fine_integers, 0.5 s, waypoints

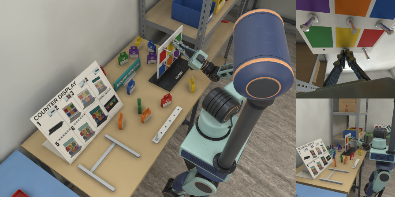R 419 -368 1051, 87 15 47, 2 94 -34, 6. Base. Camera -75 672 2018, 34 -52 -79, -84 -55 0
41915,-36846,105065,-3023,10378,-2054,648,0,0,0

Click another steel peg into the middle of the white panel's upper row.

42196,-36577,105084,-238,10487,-381,0,-2,4,0
